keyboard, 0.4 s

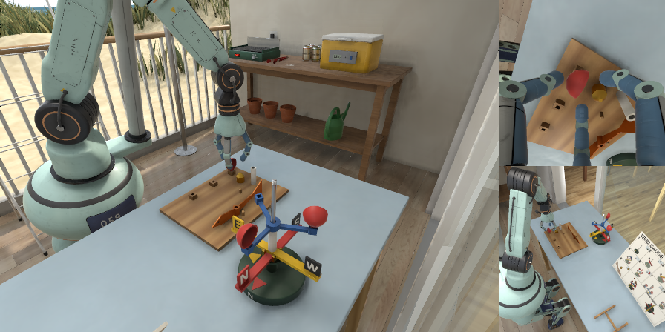R -62 414 747, 0 100 0, 78 0 -63, 51, tips 0 -34 147, 29 16 147, -29 17 147. Base. Camera 1240, -1 51 86, 100 2 0

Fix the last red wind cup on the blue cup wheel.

> f14 w1
